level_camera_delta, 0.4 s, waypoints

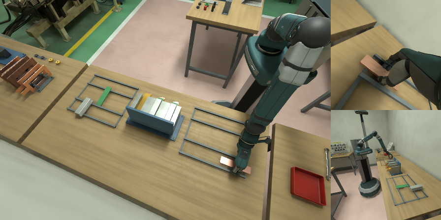R 346 823 160, 2 100 -4, -41 -3 -91, 29, tips 15 25 124, 21 69 126, 4 70 124. Base. Camera 842, -1 87 50, 100 1 0

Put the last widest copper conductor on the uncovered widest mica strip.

R500488501501500499475t502527491i499480494m500491498 B500500500
